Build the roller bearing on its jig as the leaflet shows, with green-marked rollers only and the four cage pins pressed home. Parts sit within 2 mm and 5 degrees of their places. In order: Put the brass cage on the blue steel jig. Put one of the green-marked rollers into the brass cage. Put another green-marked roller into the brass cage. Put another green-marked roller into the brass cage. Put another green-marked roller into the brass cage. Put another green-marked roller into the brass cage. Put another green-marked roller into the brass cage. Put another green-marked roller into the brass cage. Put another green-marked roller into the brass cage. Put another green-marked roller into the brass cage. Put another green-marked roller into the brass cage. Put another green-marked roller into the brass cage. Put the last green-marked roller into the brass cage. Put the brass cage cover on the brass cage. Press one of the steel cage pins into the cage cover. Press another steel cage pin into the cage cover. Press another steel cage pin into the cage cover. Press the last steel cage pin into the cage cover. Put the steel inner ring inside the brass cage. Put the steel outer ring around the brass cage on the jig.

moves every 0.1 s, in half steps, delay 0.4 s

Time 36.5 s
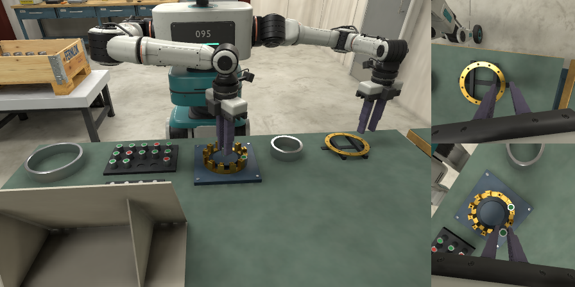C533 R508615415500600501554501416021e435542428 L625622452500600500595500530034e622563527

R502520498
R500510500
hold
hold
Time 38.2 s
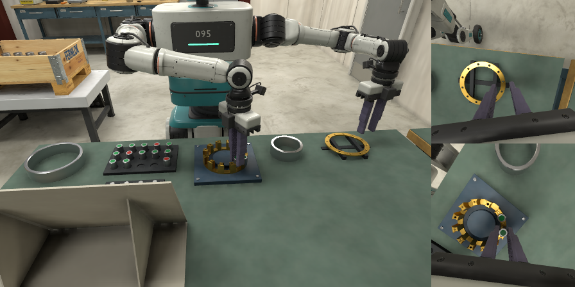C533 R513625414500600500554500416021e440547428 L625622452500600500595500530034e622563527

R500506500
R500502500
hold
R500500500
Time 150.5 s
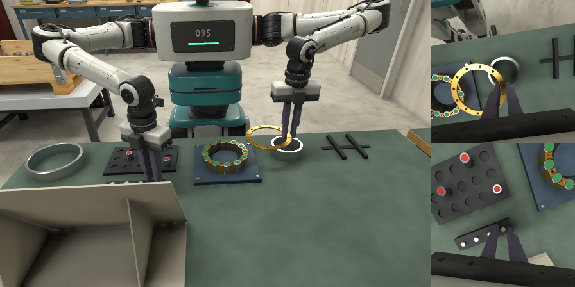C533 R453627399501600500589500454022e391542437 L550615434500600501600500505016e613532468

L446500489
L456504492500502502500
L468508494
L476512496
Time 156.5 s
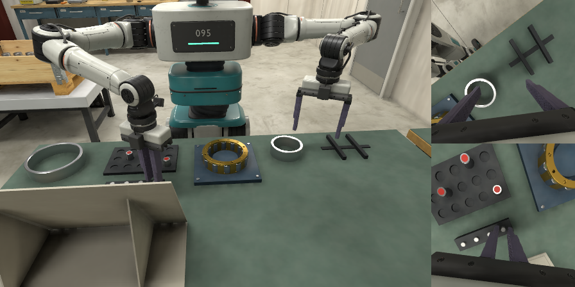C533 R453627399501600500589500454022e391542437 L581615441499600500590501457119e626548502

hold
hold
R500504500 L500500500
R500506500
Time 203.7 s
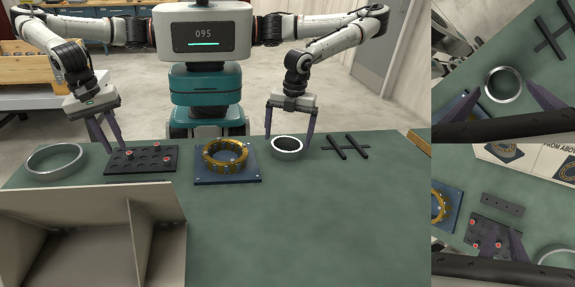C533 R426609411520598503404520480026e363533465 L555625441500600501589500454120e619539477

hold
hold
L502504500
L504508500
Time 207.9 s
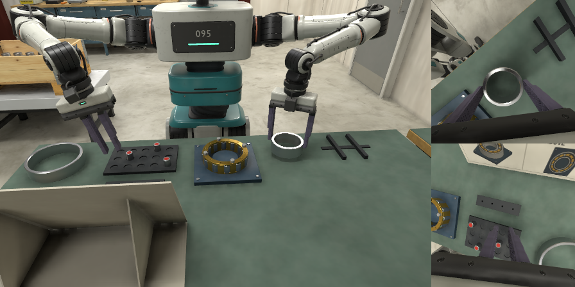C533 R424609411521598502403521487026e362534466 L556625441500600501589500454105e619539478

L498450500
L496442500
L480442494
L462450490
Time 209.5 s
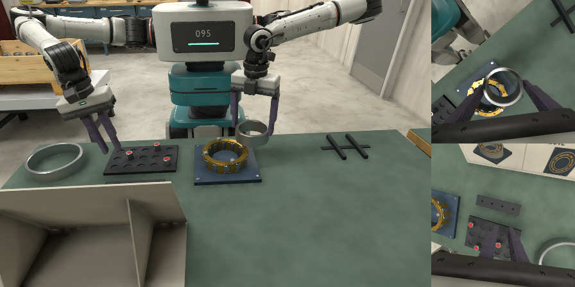C533 R424609410521598502403521487026e362534466 L521607432501600501589500455105e592523449

L462500490
L474506492
L484510496
L492514498
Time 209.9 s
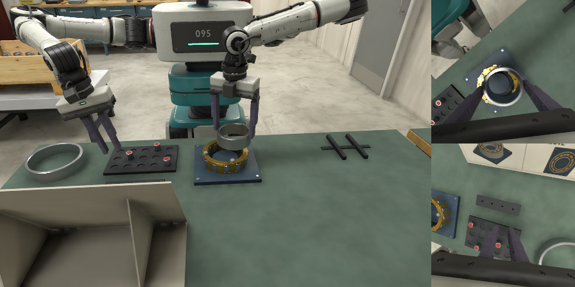C533 R424609410521598502403521487026e362534466 L507607428501600501589500454105e580521442

L498516500
L500514500
L500510502
L500506502
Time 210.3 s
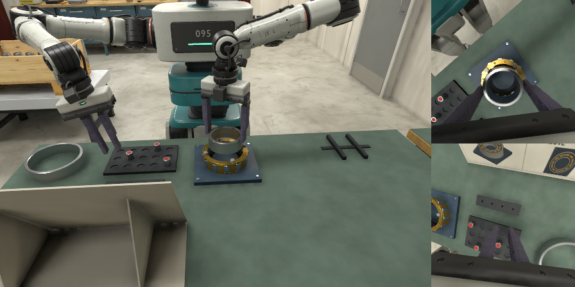C533 R424609410521598502403521487026e362534466 L504611428500600501589500454105e576523440

L500502500
hold
hold
hold
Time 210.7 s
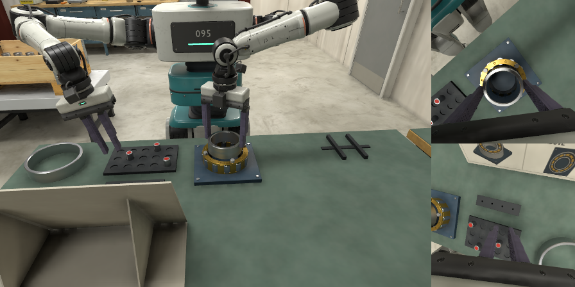C533 R424609410521598502403521487026e362534466 L504614428500600501589500454105e575525439

hold
L500498500
L500500500
L500502502
L500500502
L500500502
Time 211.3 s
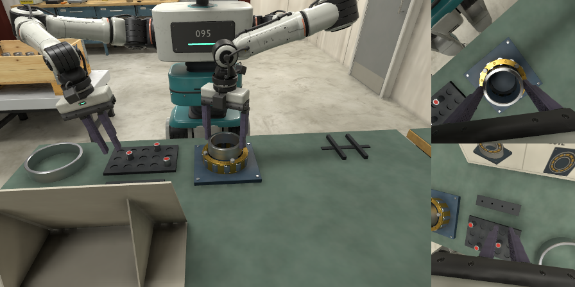C533 R424609410521598502403521487026e362534466 L504615427500600501589500454105e575525439

L500502500
L500502500
L500502500
L500504500
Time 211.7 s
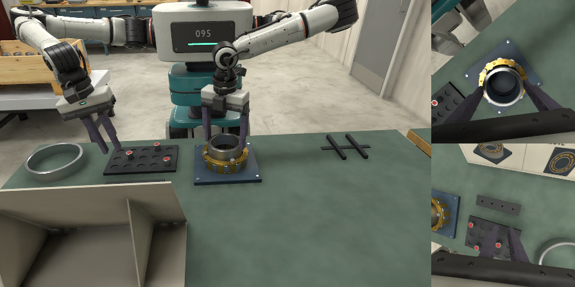C533 R424609410521598502403521487026e362534466 L504616428500600501589500454105e575526438

L500506500e496498500
L500506500
L500506500
L500506502
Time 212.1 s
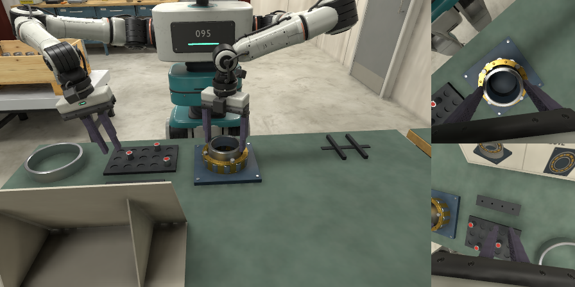C533 R424609410521598502403521487026e362534466 L504618427500600501589500454105e575527438

L500504502
L498500502
L498500500
L500500500
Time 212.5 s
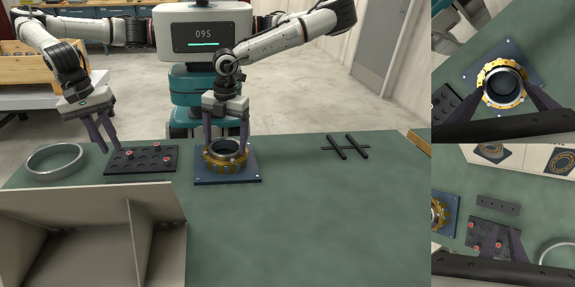C533 R424609410521598502403521487026e362534466 L504621427500600501589500454105e574528437

hold
hold
hold
L500496500
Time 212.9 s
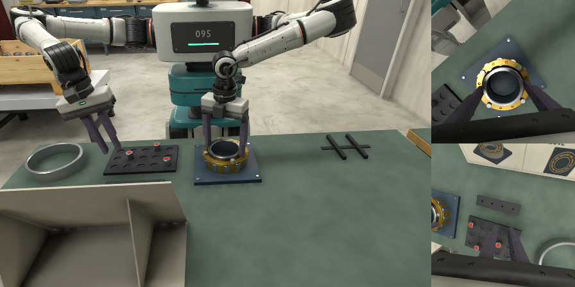C533 R424609410521598502403521487026e362534466 L504622428501600501589500454105e574528437

L500498500
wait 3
L500504502500500500514
L500504502500500500508
hold
hold
L500504500500500500500
hold
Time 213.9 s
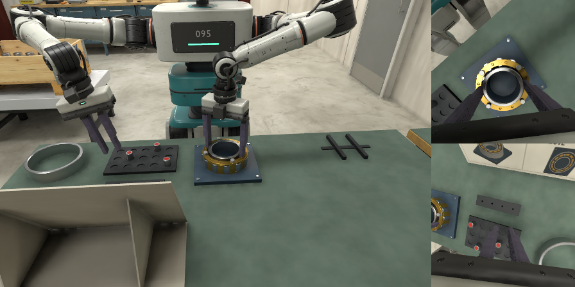C533 R424609411521598502403521487026e362534466 L504622427500600500589500454106e574529437

hold
hold
L502496500
L502486500
L500468500
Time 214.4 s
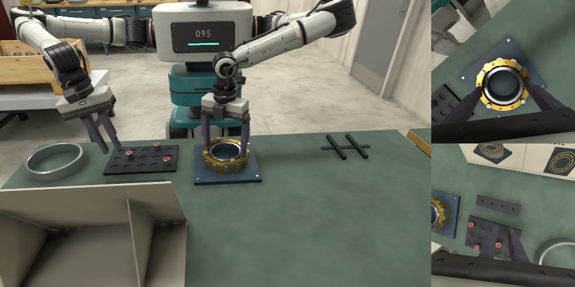C533 R424609411521598502403521487026e362534466 L504622428500600500589500454113e574529437

L496454498500498500489
L484456490500492504500
L472466484502484506473e488484502
L460480478502476508500
L452490471502472508465
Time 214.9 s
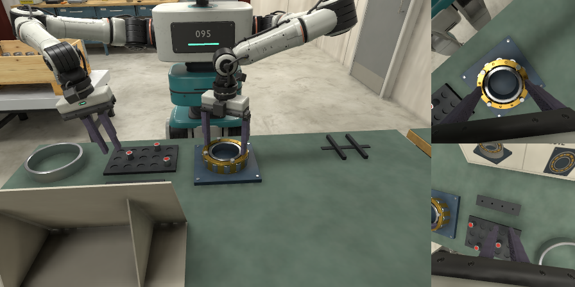C533 R424609411521598502403521487026e362534466 L504618428500600500589500454113e575526438

L450496471502472510500
L450498471500472510485
L450496471500472510500
L450496469502472510484
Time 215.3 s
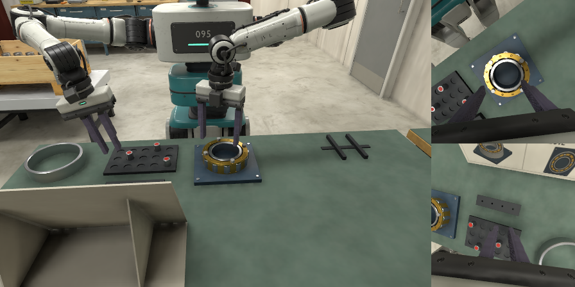C533 R424609411521598502403521487026e362534466 L497611423495600501595505468076e571524437

L452496471502472512500e474502494
L454494472500472512491
L460494476500476508500
L468496482500482506497
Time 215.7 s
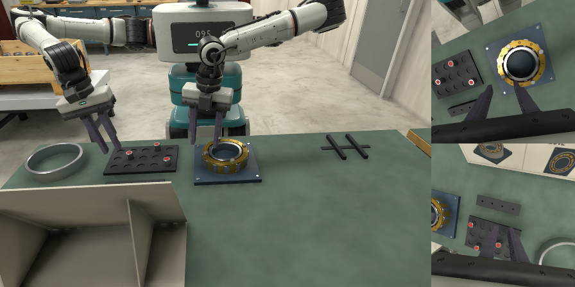C533 R424609411521598502403521487026e362534466 L486610417488599501599512489045e564526435

L478498486500488506500
L488498492500494504500
L494500496
hold
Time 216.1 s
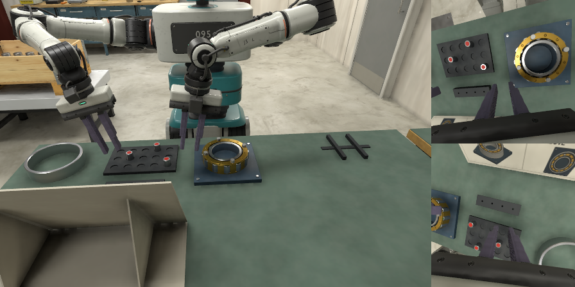C533 R424609411521598502403521487026e362534466 L475609411481598498598519510027e559527434

L500500500
hold
hold
L500500500500498500500
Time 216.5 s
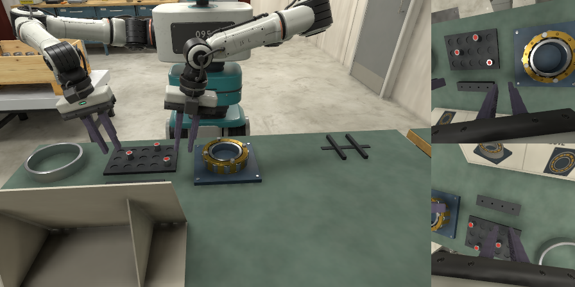C533 R424609411521598502403521487026e362534466 L474609410480598498597521513027e558527434

B499500497
B499500488
B500500475
R498500500 B501500462
L498500500 B500500450
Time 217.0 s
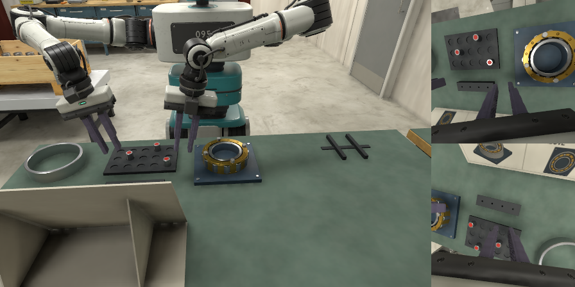C533 R424609411521598502403521487026e362534467 L474609410479598498597521513027e558527434

R498500500 B500500441
R498500502 L498500502 B500500434
R498500502 L498500500500502500500 B500500429
B500500427
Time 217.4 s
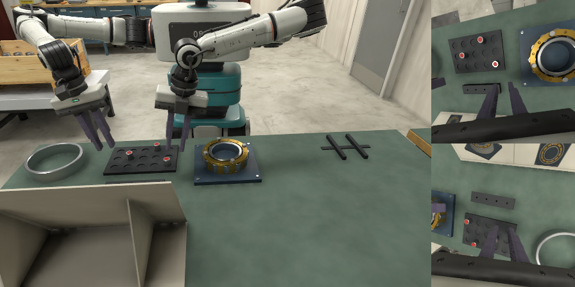C533 R415609417521598500402521496026e357534481 L464609411479598500598521505027e548527426

B500500428
B500500430
B500500435
B500500443
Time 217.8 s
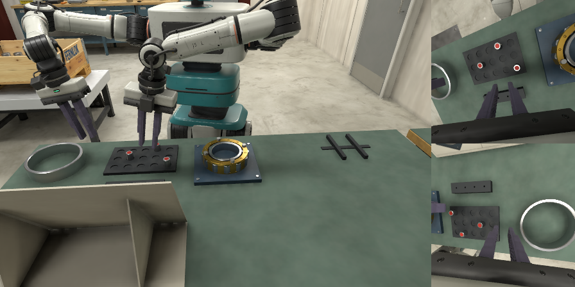C533 R395609435521598496404521516026e352534510 L442609419480598504596521483027e526527416

B500500453
L502500499 B500500464
R501500497 B500500476
B500500489
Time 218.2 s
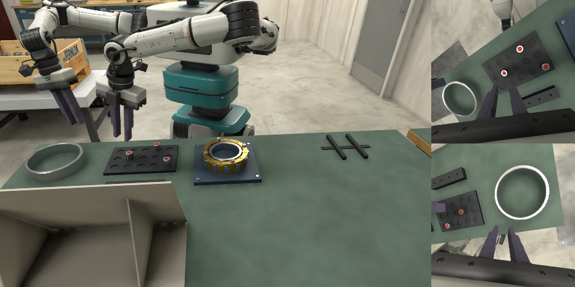C533 R379609456519598491409521536026e353534538 L422609431481598508591520464027e505527410

R502500496 L502500499
R502500499
R500500500
L500500500
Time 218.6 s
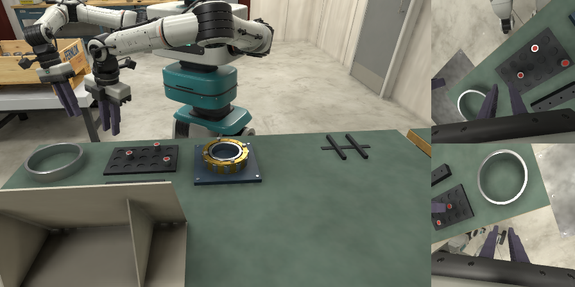C533 R374609467518598490413521545026e355534548 L413609438482598510587520455027e496527409

L500500500500498500500
hold
hold
R495502496 L495502496
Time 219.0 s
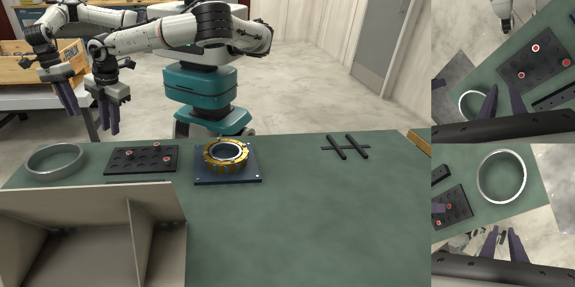C533 R374609466518598490413521545026e355534547 L414609438482598510587521455027e497527409

R489504488 L489504491
R480506477 L480506485
R470510467 L468510478
R461512457 L457514469
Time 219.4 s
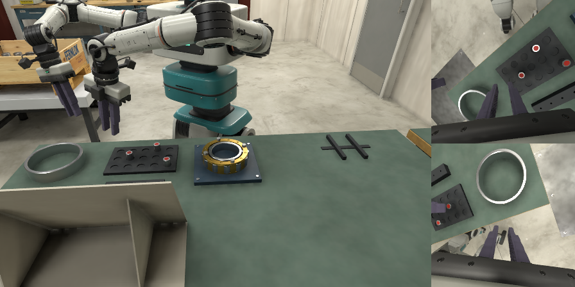C533 R373609466518598490413521545026e355534547 L413609437482598510587521456027e496527409

R455514448 L448516463
R453516445 L444518461
R450516445 L444518461
R450516445 L444516461e451528531
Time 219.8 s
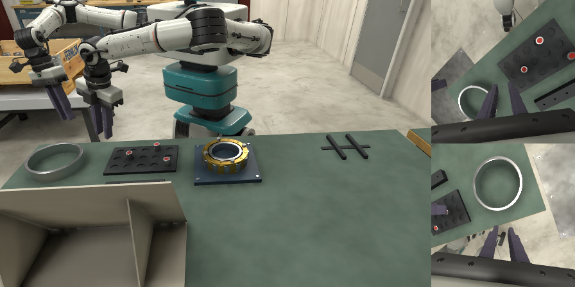C533 R366612458519598490413521545026e355535540 L405612431482598510587520456027e492531410

R451516446 L448516463
R458514453 L456516472
R468516464 L468516478
R481518476 L479518487
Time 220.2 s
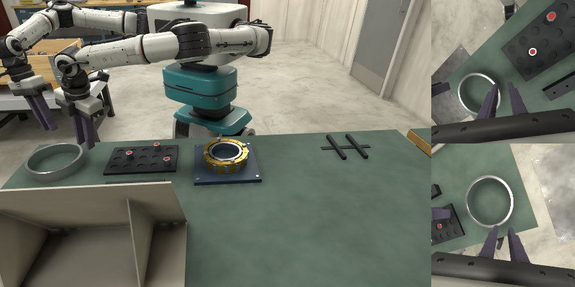C533 R356615447519598491413521545026e356537526 L394615424483598511587520456027e481539416

R493520486 L487520495
R499524491 L492522498
R501524494 L494522502
R503522498e502502496 L496520501
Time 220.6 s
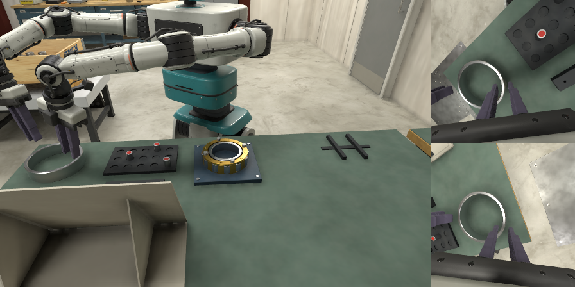C533 R349618439519598490413521545026e358540516 L387619419482598511587521456027e474545423

R502516499 L496516501
R502508499
R500502500
L500500500
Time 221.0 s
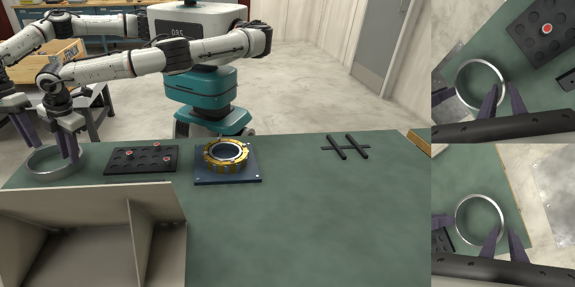C533 R349624438518598490413521545026e359542514 L385624419482598510587521456027e472548424

hold
hold
hold
L499500498
hold
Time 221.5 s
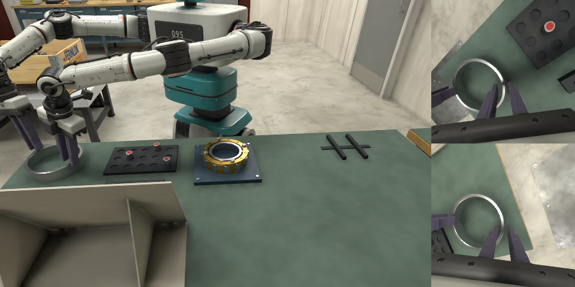C533 R349625438518598490413521545026e359542514 L385625419482598510587521456027e472549425

L500500500
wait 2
R502504499 L502504499e500494500
R505510497 L502508499
R505514497 L500512500
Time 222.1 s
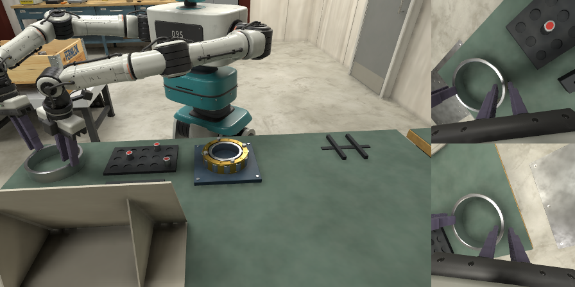C533 R349625438518598490413521545026e359542514 L385625419482598510587521456027e472549425

R503514498 L497516502
R502512499 L497514502
R502508499 L498510501
R502504499
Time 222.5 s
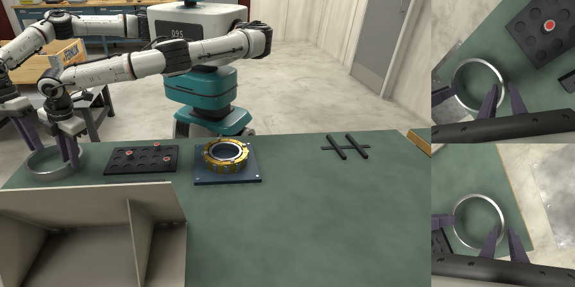C533 R350626437518598490413521545026e359543514 L385626419482598510587521456027e471549425

hold
hold
R500500500500500500474 L500500500500500500474
hold
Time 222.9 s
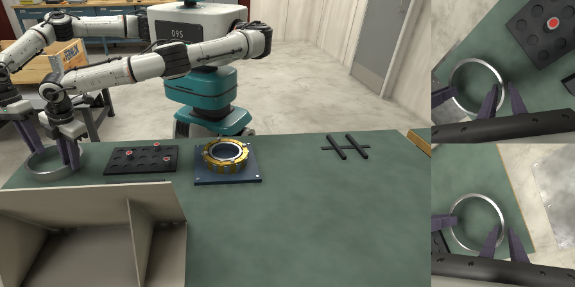C533 R351628437518598490413521545026e359544513 L385628419482598510587521456027e471551426

hold
hold
hold
hold
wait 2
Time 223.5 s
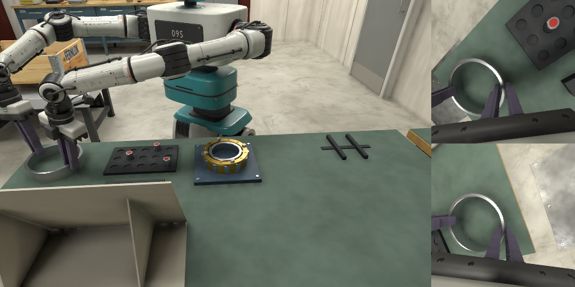C533 R350628437518598490413521545012e359544513 L385628419482598510587520455012e471551426

R500498500 L500498500
R500496500 L500496500
R500494500 L500494500
R500490500 L500490500
R500484500 L500484500
R500480500 L499480498
R501482502 L499482498
R501480502 L500480500
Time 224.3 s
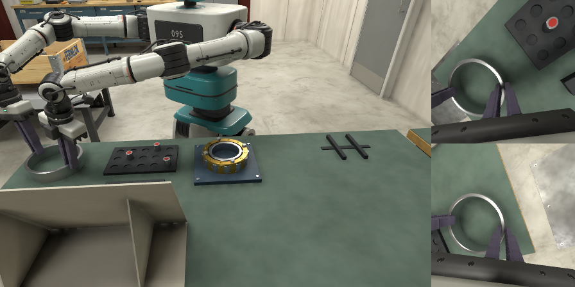C533 R350628437518598490413520544012e359544513 L385628419483598510587520455012e470551426

hold
R501490502 L502490499
R501494502
L499494498
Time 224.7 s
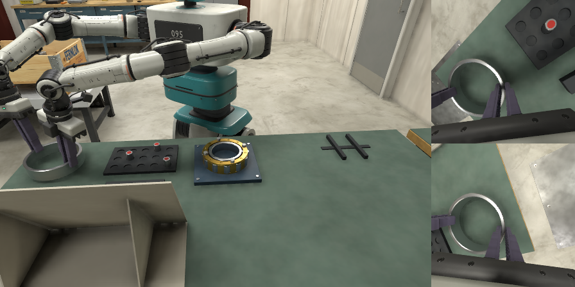C533 R350626437518598490413520544012e359542514 L385626419483598510587520455012e471549426

hold
hold
R501490502 L502490499
R501484502 L502484499
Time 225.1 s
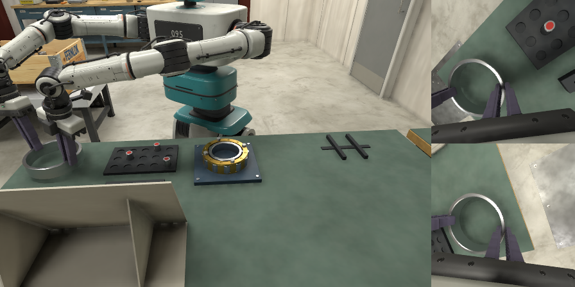C533 R350625437518598490413520544012e359542514 L385625419483598510587520455012e471549426

R501474502 L502472499
R501464502 L502464499
R501454502 L502452499
R507446503 L506446498
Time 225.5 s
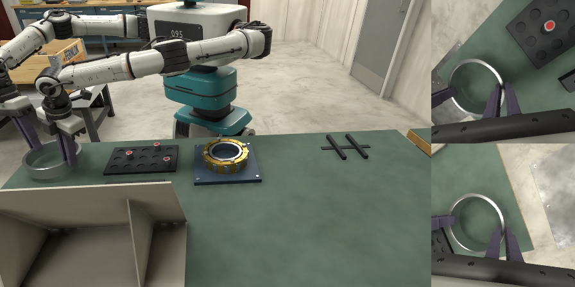C533 R350624437518598490413520544012e359542514 L385624419483598510587520455012e471548426

R526444502 L525446498
R547452502 L547452497e555452450
R565470499 L565468496
R576486501 L577484499
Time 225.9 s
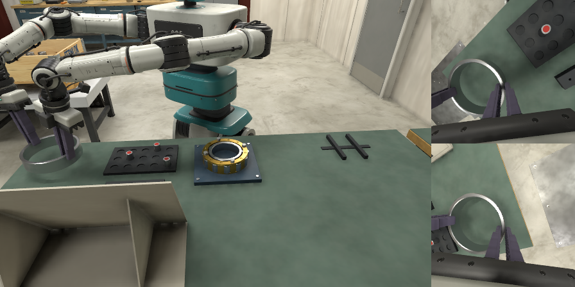C533 R351617437518598490413520544012e359538515 L385617419483598510587520455012e472544425

R580496504 L580494501e580474450
R580494501 L580492501
R580492501 L583492501
R580492501 L582494500e576480470
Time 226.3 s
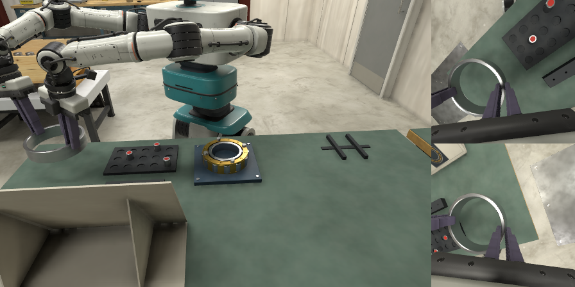C533 R361610437517598490413520545012e359533518 L396610419482598510587520455012e486536413

R580494501 L582494500
R580494501 L582494502
R579494502 L582492502
R580494501e513484479 L580494504e576488487
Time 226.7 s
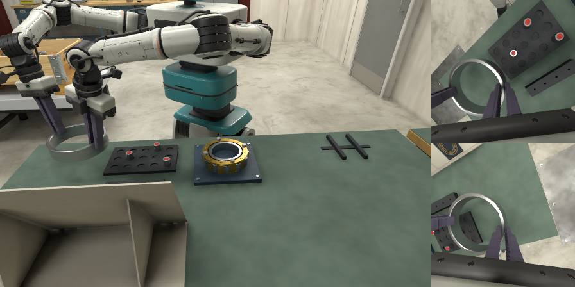C533 R379609436517598490413520545012e360531517 L413609419482598510587520455012e502531405

R580494504 L579494502
R580494504 L579494502
R580494501 L579494502
R580494501 L579494502e580498504
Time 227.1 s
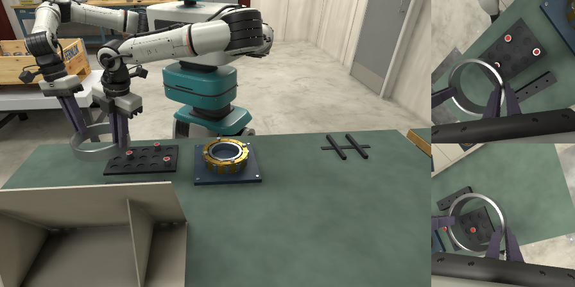C533 R396609436517598490413520545012e362528512 L431609419482598510587520455012e519529401

R579494502e525484469 L579494502
R579492502 L580494501
R579494499 L579494499
R580496501 L580496501
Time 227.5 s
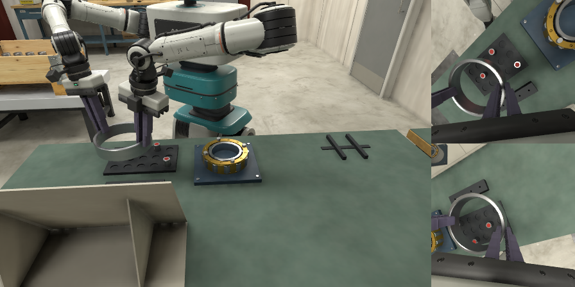C533 R413609437517598490413520545012e367525506 L448609419482598510587520455012e536528400

R579494502 L580496501
R579494502 L580494504
R580494501 L579494502
R579494499 L578496500
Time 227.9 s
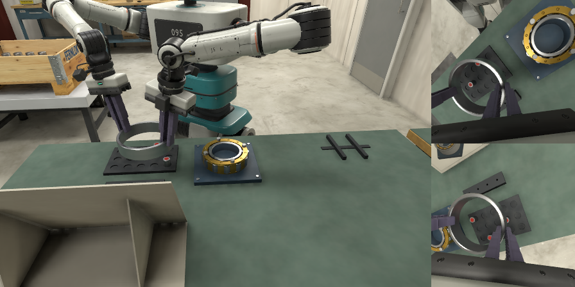C533 R431609436517598490413520545012e374521497 L465609419482598510587520455012e554531403

R579494499e551488465 L578496500
R580494501 L579494502
R580494501 L579494502
R580494501 L578494500
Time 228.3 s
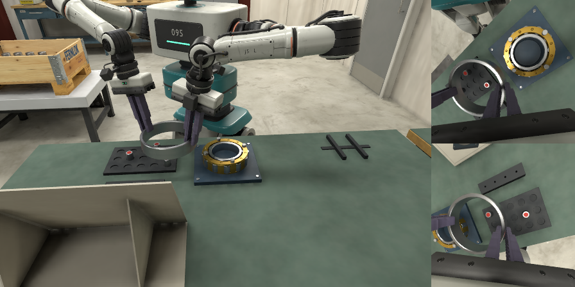C533 R448609436517598490413520545012e384519488 L483608419482598510587520455012e573537410

R578494500 L576494501
R573494501 L573496501
R566496501 L563496500
R556496500 L553496500e528542551
